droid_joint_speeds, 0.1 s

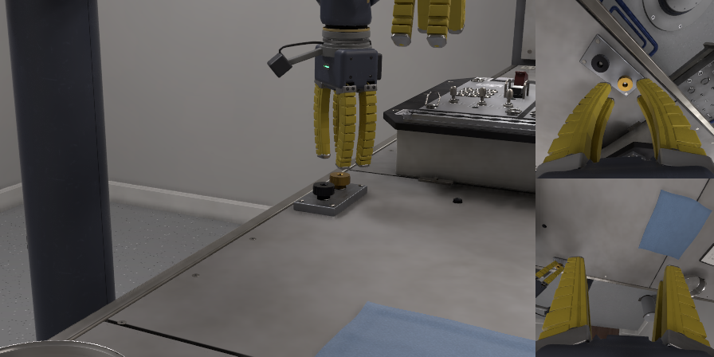R joints 80 64 -76 86 124 -117 72, 591 -529 1030, 0 0 -100, -20 -98 0, 110. L joints 69 -13 -94 70 -141 102 -99, 501 -225 836, 0 0 -100, -48 88 0, 39. Camera 540 -1278 1103, -13 95 -27, 99 13 0

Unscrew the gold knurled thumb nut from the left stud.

[0.00, 0.00, 0.00, 0.00, 0.00, 0.00, 0.00, 0.00, -0.04, 0.01, -0.01, -0.02, -0.02, -0.03, 0.04, 0.65]
